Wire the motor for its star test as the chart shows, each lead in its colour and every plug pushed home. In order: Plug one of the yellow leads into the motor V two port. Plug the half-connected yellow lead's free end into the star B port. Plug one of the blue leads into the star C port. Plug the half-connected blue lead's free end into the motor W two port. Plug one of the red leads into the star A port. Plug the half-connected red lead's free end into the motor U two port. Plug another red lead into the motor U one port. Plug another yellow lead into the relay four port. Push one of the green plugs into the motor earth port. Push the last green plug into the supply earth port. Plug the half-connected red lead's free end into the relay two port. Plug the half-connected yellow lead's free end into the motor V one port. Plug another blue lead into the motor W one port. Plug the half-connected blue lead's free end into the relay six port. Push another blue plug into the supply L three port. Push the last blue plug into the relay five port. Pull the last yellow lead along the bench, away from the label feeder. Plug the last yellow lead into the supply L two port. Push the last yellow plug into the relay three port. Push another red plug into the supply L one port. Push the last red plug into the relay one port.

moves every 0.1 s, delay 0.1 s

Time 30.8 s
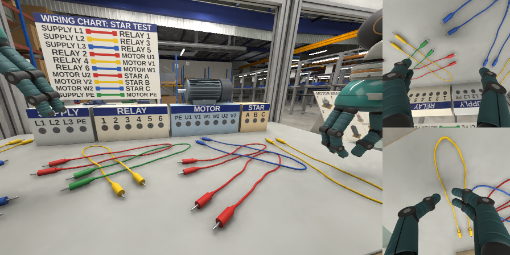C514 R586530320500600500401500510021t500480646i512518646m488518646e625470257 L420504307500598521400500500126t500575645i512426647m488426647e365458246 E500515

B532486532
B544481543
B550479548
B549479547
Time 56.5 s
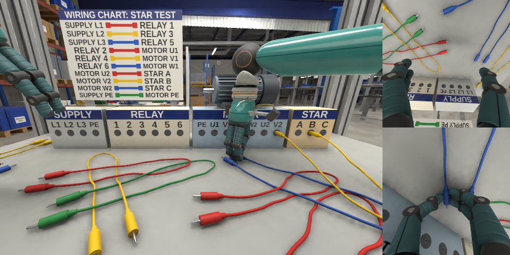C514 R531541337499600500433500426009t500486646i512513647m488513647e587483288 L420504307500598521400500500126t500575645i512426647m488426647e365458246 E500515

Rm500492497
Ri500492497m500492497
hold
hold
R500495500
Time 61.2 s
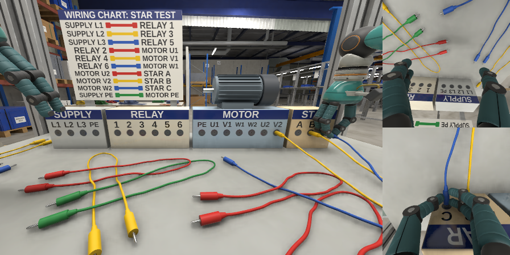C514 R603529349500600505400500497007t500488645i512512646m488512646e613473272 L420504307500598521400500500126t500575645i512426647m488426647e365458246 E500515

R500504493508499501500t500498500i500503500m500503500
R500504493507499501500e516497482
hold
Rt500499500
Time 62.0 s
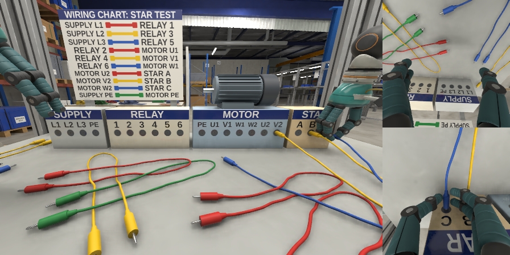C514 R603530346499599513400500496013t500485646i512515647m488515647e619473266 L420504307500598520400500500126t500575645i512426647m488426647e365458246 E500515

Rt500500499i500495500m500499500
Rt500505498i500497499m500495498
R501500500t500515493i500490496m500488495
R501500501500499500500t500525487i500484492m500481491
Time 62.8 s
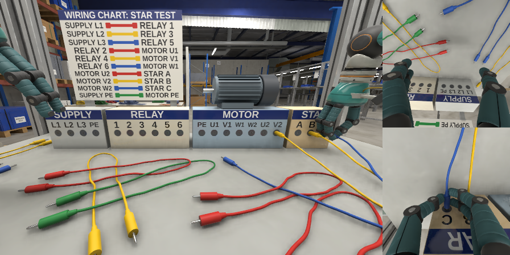C514 R604530347500599510400500496005t500489645i512511646m488512647e617473268 L420504307500598521400500500126t500575645i512426647m488426647e365458246 E500515

R500500509
R500499509
R500499507
hold
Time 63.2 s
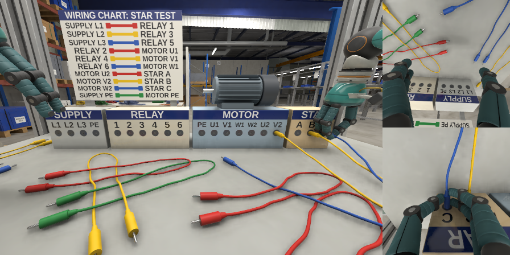C514 R604530349500600510400500496005t500489645i512510646m488513647e616473270 L420504307500598521400500500126t500575645i512426647m488426647e365458246 E500515

hold
hold
R499499503
R499499499t500524486i500482491
R499499499t500517491i500487494m500485493
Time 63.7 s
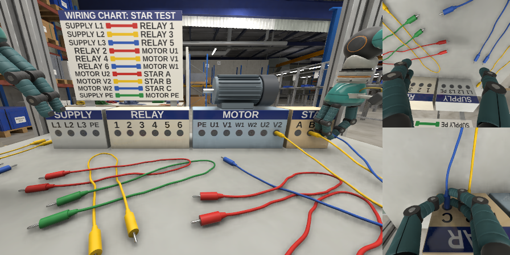C514 R604530348500599510400500496005t500489645i512510646m488512647e616473270 L420504307500598521400500500126t500575645i512426647m488426647e365458246 E500515

Rt500503497i500499498m500496497
Rt500493500i500506500m500504499
Rt500492501i500508501m500505500
Rt500492501i500508501m500506500
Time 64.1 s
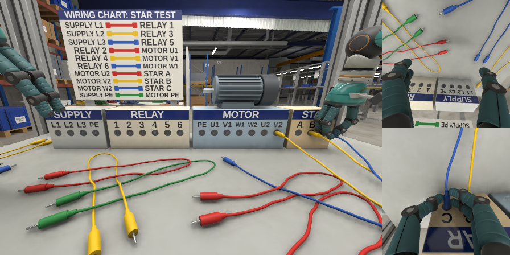C514 R604530348500599511400500496011t500486645i512513646m488514646e617473269 L420504307500598521400500500126t500575645i512426647m488426647e365458246 E500515

Rt500496501i500504501m500504501
Rt500499500i500501500m500501500
R500499499
R500490498
R497481497t500499500i500501500m500501500
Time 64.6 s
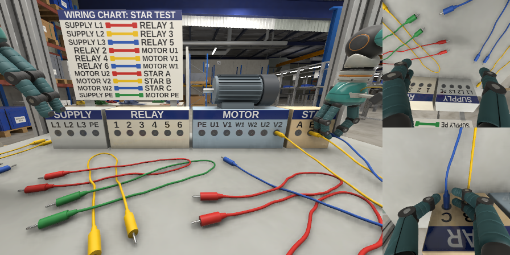C514 R603529348500599511400500496021t500480646i512518647m488518647e617473269 L420504307500598521400500500126t500575645i512426647m488426647e365458246 E500515

R480480495499497500500m500501500
R462484492498493500500
R451492491498491500500
R448497490498491500500
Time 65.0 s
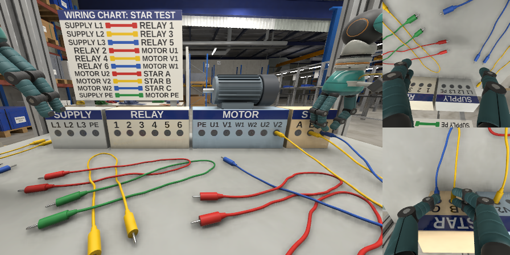C514 R595522346499600509400500491022t500480646i512519647m488519647e616470269 L420504307500598521400500500126t500575645i512426647m488426647e365458246 E500515

R447501490498491500500e488501512
R448502490498491500500e486501513
R448503490498491500500e483503515
R448504490498491500500e481505516
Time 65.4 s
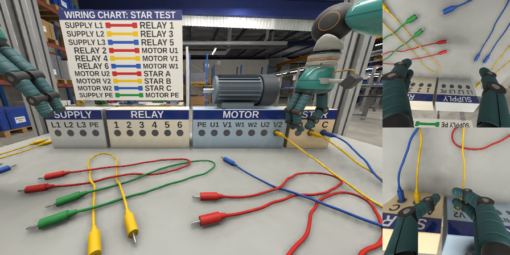C514 R573522341499600507402500478023t500480646i512519647m488519647e611471274 L420504307500598521400500500126t500575645i512426647m488426647e365458246 E500515

R448504490498491500500e478505517
R448505490498491500500e476505518
R449506490498491499500
R449507490498491499500
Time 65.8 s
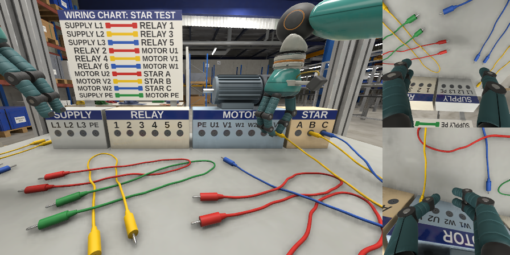C514 R551523337499600504406500465023t500480646i512519647m488519647e602473281 L420504307500598521400500500126t500575645i512426647m488426647e365458246 E500515

R448507491499491500500
R451510491499491500500
R462510493499493499500
R475509495499496499500
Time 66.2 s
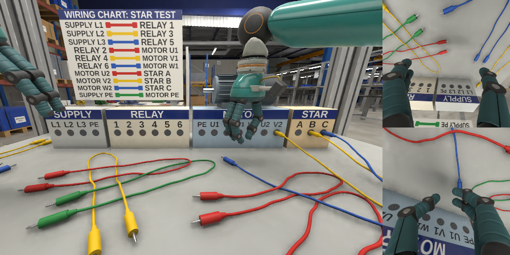C514 R529527333499600502412500453023t500480646i512519647m488519647e589476288 L420504307500598521400500500126t500575645i512426647m488426647e365458246 E500515

R488506497
R497502499500499501500
R500500500
hold
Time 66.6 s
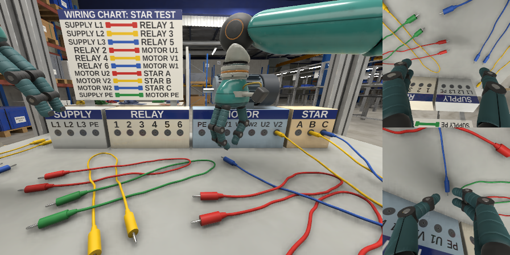C514 R522529331500600501414500449023t500480646i512519647m488519647e584477290 L420504307500598521400500500126t500575645i512426647m488426647e365458246 E500515

R500501500
R500505499
R501509498
R501511497499499499500
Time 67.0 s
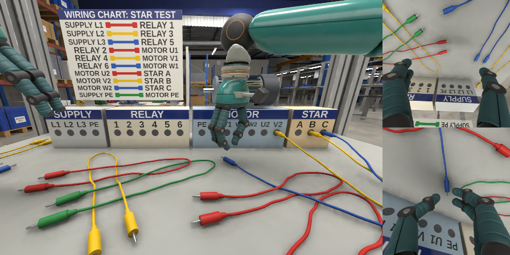C514 R522530331499600501414500449023t500480646i512519647m488519647e584478290 L420504307500598521400500500126t500575645i512426647m488426647e365458246 E500515

R502512497
R501513497500499500500
R501513497500499500500
R501514498
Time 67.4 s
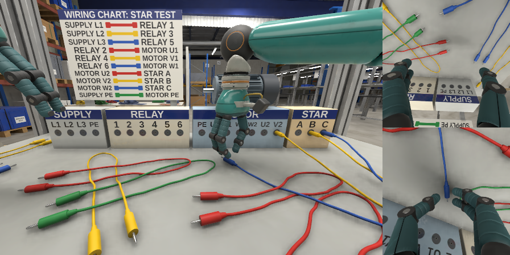C514 R523535330500600500414500448023t500480646i512519647m488519647e585481290 L420504307500598521400500500126t500575645i512426647m488426647e365458246 E500515

R500513499
R500510500
R500506500
hold
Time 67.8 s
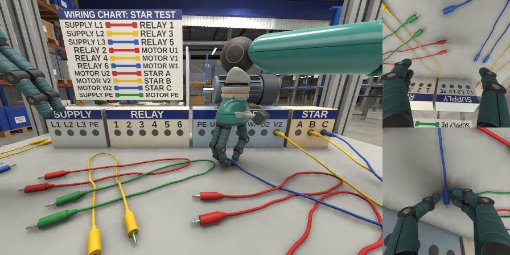C514 R523540329500600500415500448023t500480646i512519647m488519647e585483289 L420504307500598521400500500126t500575645i512426647m488426647e365458246 E500515

hold
hold
Rt500505500i500496500m500496500
hold
Rt500505500m500496500
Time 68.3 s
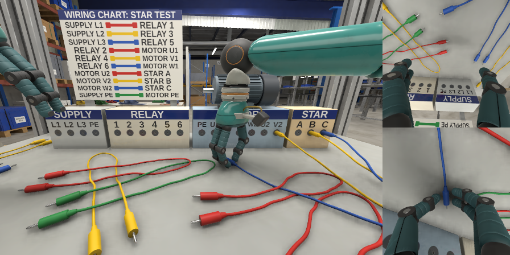C514 R523541329500600500415500448019t500481646i512518646m488518646e585484289 L420504307500598521400500500126t500575645i512426647m488426647e365458246 E500515

Rt500505500i500496500m500495500
Rt500505500i500496500
Rt500505500i500496500m500496500
Rt500501500i500496500m500500501
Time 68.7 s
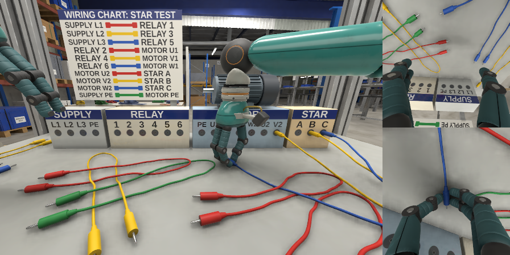C514 R523541330500600500415500448010t500486646i512514646m488513647e585483289 L420504307500598521400500500126t500575645i512426647m488426647e365458246 E500515

Rt500503498i500499499m500498499
Rt500507497i500496498m500495498
Rt500512495i500494497m500492497
Ri500493497
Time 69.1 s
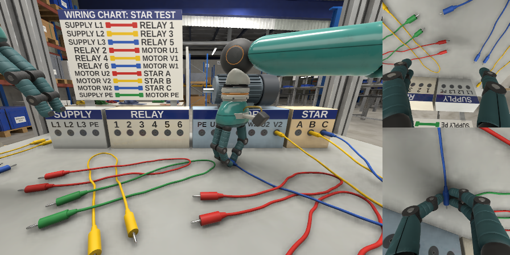C514 R523541329500600500415500448008t500487645i512513646m488512646e585483289 L420504307500598520400500500126t500575645i512426647m488426647e365458246 E500515

R500498500m500492497
R500492500
R500482500e501487501
R500472500
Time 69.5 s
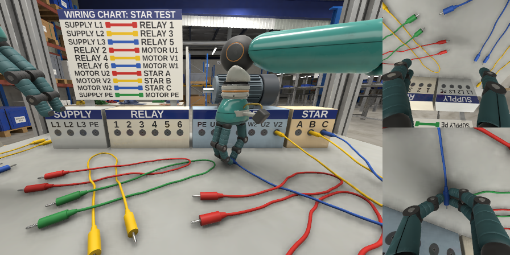C514 R523538329500600500415500448007t500488645i512513646m488512646e585483289 L420504307500598521400500500126t500575645i512426647m488426647e365458246 E500515

R504467502500502500500
R510468506500507501500
R521472513501514501500
R534480521502523501500
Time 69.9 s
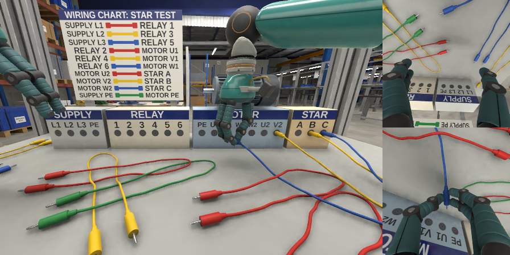C514 R526525331499600501411500454007t500488645i512513646m488512646e586476289 L420504307500598521400500500126t500575645i512426647m488426647e365458246 E500515

R542493525502528501500
R544509526503529501500
R534518521503523501500
R519520512501513500500
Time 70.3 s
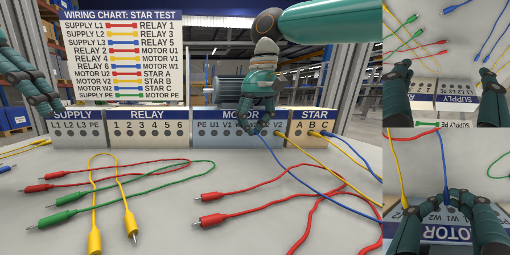C514 R543525342499600504400500492007t500488645i512513646m488512646e593474286 L420504307500598521400500500126t500575645i512426647m488426647e365458246 E500515

R508516505501505500500
hold
hold
hold
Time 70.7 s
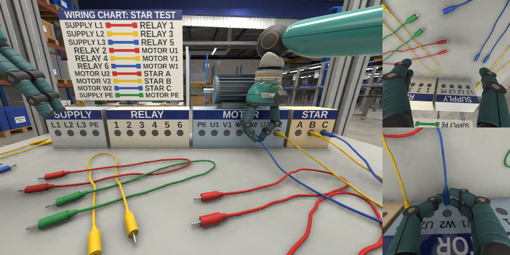C514 R546530344499600505400499499007t500488645i512513646m488512646e595477285 L420504307500598521400500500126t500575645i512426647m488426647e365458246 E500515

hold
R500500501t500513494i500490496m500489495
R500499503
R500498504500499500500t500514494i500489496m500488495
R500498505m500489496
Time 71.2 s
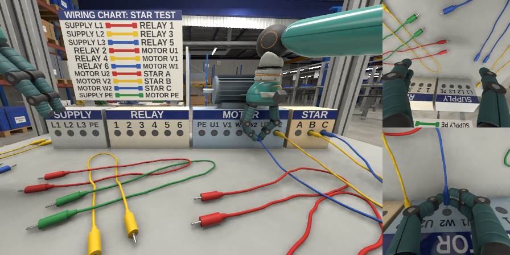C514 R546530344499600505400499499007t500488645i512512646m488512646e595477285 L420504307500598521400500500126t500575645i512426647m488426647e365458246 E500515

R500499504
R500500504
R500500505
R500500506
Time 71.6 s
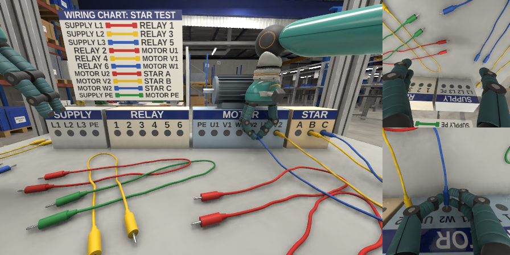C514 R546529346499600505400499498007t500489645i512512646m488512646e594477286 L420504307500598521400500500126t500575645i512426647m488426647e365458246 E500515

R500500506
hold
hold
hold
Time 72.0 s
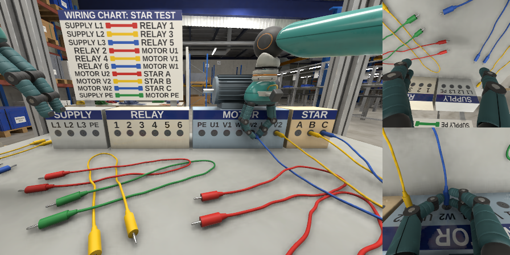C514 R546529348499600505400499498006t500488645i512512646m488512646e592477287 L420504307500598521400500500126t500575645i512426647m488426647e365458246 E500515

R500500500t500511495i500491496m500490496
R500501498t500505498i500496499m500496499
R500503495504499499500t500499500i500501500m500501500
R500504493508498499500t500498500i500502500m500502500e516500492
R500503493506498500500t500498500i500503500m500503500
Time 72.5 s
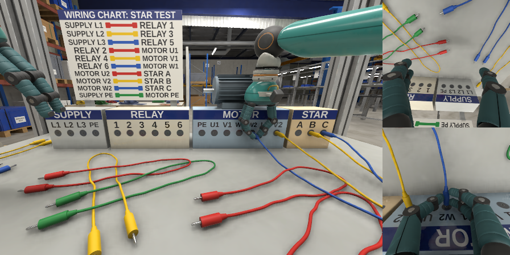C514 R546530347500600508400500498008t500487645i512513646m488512646e594477286 L420504307500598521400500500126t500575645i512426647m488426647e365458246 E500515

hold
Ri500501500
hold
Rt500504500i500496500m500496500
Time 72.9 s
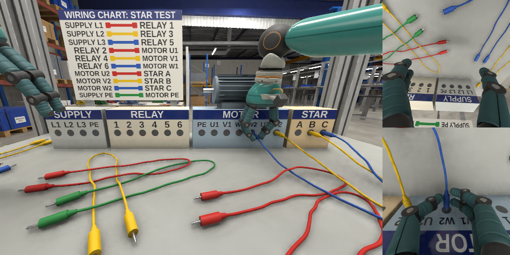C514 R546530346500599513400500496013t500485646i512515646m488515646e597477284 L420504307500598521400500500126t500575645i512426647m488426647e365458246 E500515

Rt500505500m500495500
R499500501500501500500t500505500i500496500
R499500501t500499500i500496501m500500499
Rt500506497i500497499m500495498
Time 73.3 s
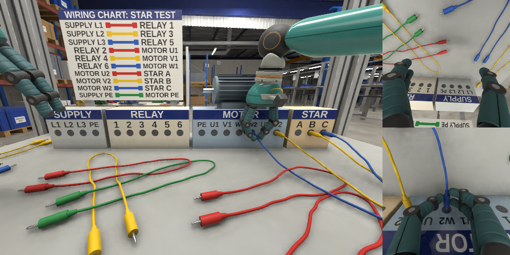C514 R546530346500599513400500497009t500487646i512513647m488513647e597477284 L420504307500598521400500500126t500575645i512426647m488426647e365458246 E500515

R501499501499500500500t500516492i500490495m500488495
R501498502497499500500t500526486i500484491m500481492
R500499503t500527485i500481490m500479490
R499500504i500482491
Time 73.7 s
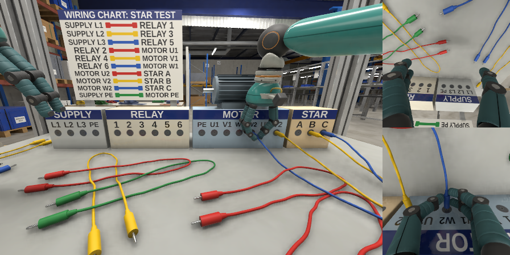C514 R546530346500599511400500497006t500489645i512511646m488513646e596476285 L420504307500598521400500500126t500575645i512426647m488426647e365458246 E500515

R500500505t500525486
R500499506
R499500507
R500500508
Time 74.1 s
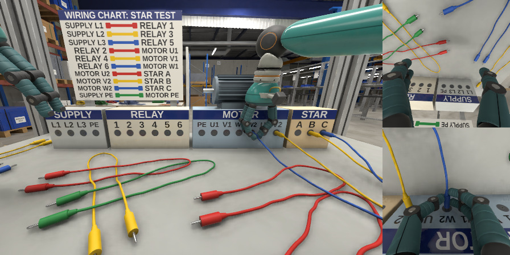C514 R546530347500600510400500496005t500490645i512511646m488513646e595476286 L420504307500598521400500500126t500575645i512426647m488426647e365458246 E500515

R500500509
R499500508
R499500507
hold
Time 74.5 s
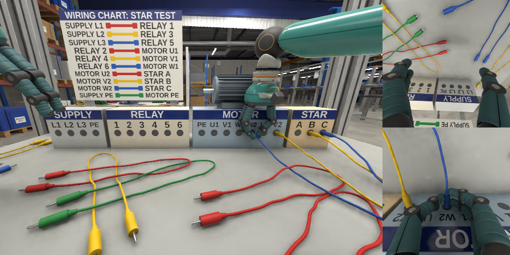C514 R546530348500600509400500496005t500490645i512511646m488513646e593476287 L420504307500598521400500500126t500575645i512426647m488426647e365458246 E500515

hold
R499500503
R499500499i500482492m500480491
R499500499t500517491i500488495m500485494
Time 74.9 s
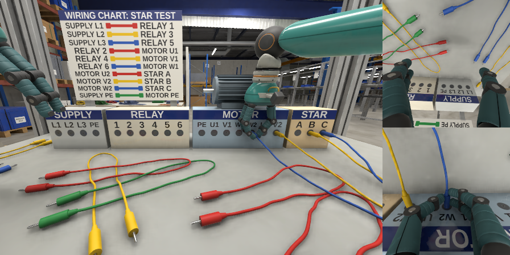C514 R546530348500600510400500496005t500489645i512511646m488512646e594476286 L420504307500598521400500500126t500575645i512426647m488426647e365458246 E500515

Rt500503497i500498498m500496498
Rt500493500i500506500m500504500
Rt500492501i500507501m500506500
R500501500t500492501i500507501
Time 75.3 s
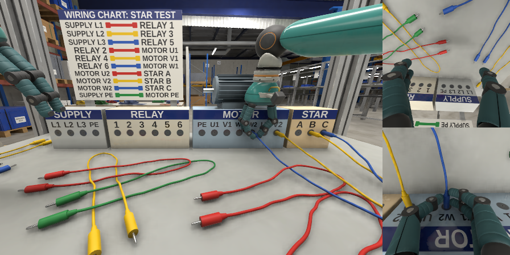C514 R546530348500599510400500496011t500486645i512513645m488514646e594476286 L420504307500598521400500500126t500575645i512426647m488426647e365458246 E500515

Rt500496501i500504501
Rt500499500i500501500m500501500
R500498499
R500489498
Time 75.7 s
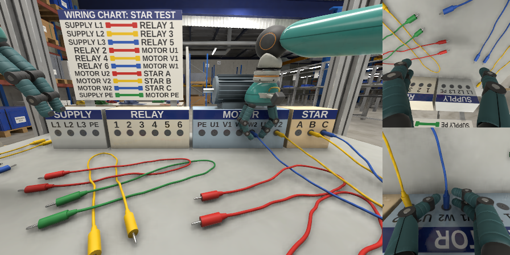C514 R546530348500599510400500496021t500480646i512518646m488518646e594477286 L420504307500598521400500500126t500575645i512426647m488426647e365458246 E500515

R498480495500497500500t500499500i500501500m500501500
R487480483499483500500
R474486470498467499500
R466493462498458498500
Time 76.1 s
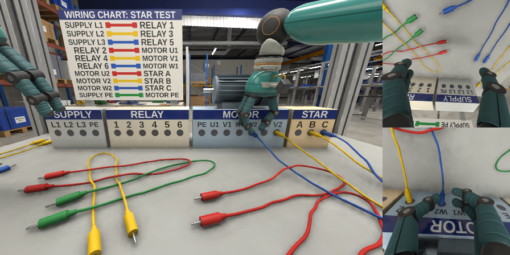C514 R543523343498600510402500479022t500480646i512519646m488519646e595474285 L420504307500598521400500500126t500575645i512426647m488426647e365458246 E500515

R464499460497455498500e496498502
R464505460497455497500
R464506460498454497500
R464508459498454497500
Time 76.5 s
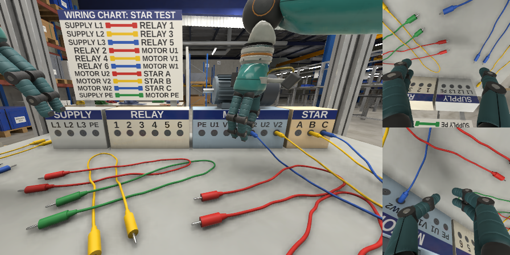C514 R527523325497600505436502423022t500480646i512519646m488519646e594473286 L420504307500598521400500500126t500575645i512426647m488426647e365458246 E500515

R465508460498455497500
R464510460499455497500
R466512462499457497500
R474513471499467498500
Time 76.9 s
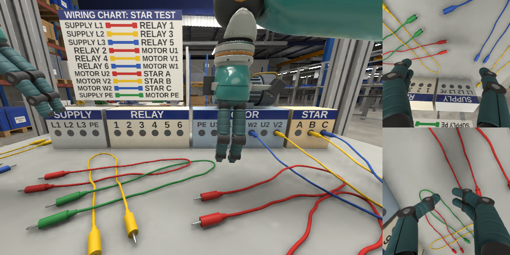C514 R512527308498600502498502400022t500480646i512519646m488519646e586476289 L420504307500598520400500500126t500575645i512426647m488426647e365458246 E500515

R483512481500478499500
R492507491500489499500
hold
hold
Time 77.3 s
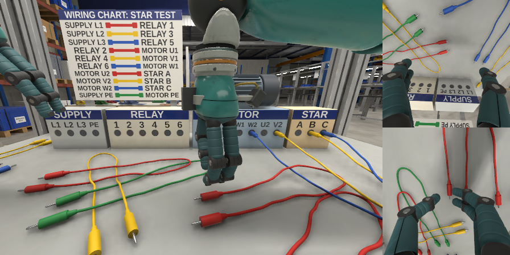C514 R506530301500600502526502404022t500480646i512519646m488519646e579479291 L420504307500598521400500500126t500575645i512426647m488426647e365458246 E500515

hold
R501506499
R501511498499500500500
R501514497
R501515497499500501500
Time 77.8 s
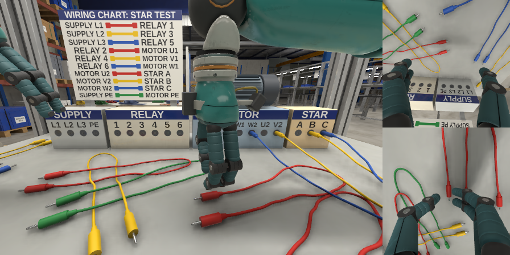C514 R506533301500600501526501403022t500480646i512519646m488519646e580480291 L420504307500598521400500500126t500575645i512426647m488426647e365458246 E500515

R501516497
R501515499
R500512499
R500508500
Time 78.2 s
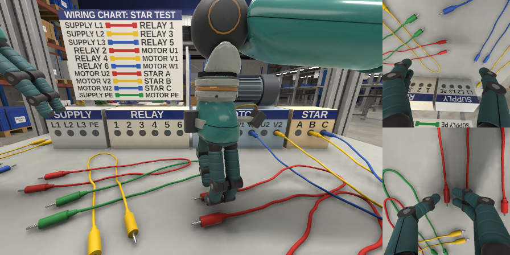C514 R507539300499600500526500403022t500480646i512519646m488519646e580484290 L420504307500598521400500500126t500575645i512426647m488426647e365458246 E500515

R500503500e500498501
hold
hold
hold
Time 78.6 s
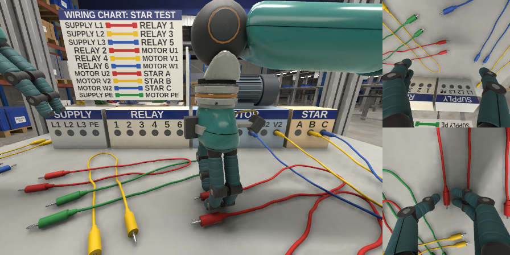C514 R507540300499600500526500403022t500480646i512519646m488519646e581484291 L420504307500598520400500500126t500575645i512426647m488426647e365458246 E500515

Rt500505500i500496501m500496501
hold
Rt500505500m500496500
Rt500505500i500495500m500495500
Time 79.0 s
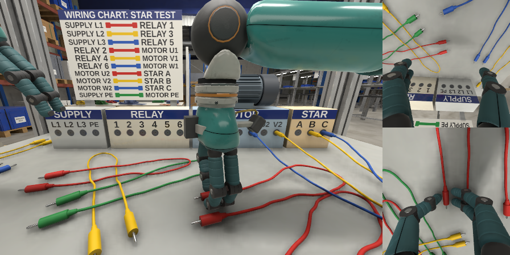C514 R507540300499600500526500403016t500484646i512517647m488517647e581483291 L420504307500598521400500500126t500575645i512426647m488426647e365458246 E500515

Rt500505500i500494500m500494500
Rt500505500
Rt500501500i500498500m500499500
Rt500504498i500497499m500497499
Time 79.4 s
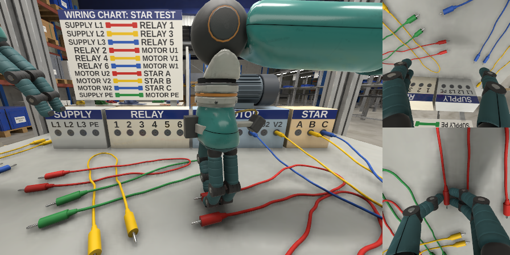C514 R507540300499600500526500403009t500487646i512513647m488513647e580483291 L420504307500598521400500500126t500575645i512426647m488426647e365458246 E500515

Rt500508496i500494497m500494497
Rt500511494i500492496m500491496
hold
R500499501t500510496i500492497
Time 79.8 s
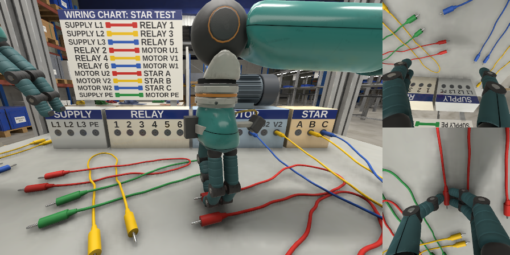C514 R507540300499600500526500403007t500488645i512513646m488513646e581484291 L420504307500598521400500500126t500575645i512426647m488426647e365458246 E500515

R500493501
R504483503500503500500
R511474506500508500500
R522471512500515500500
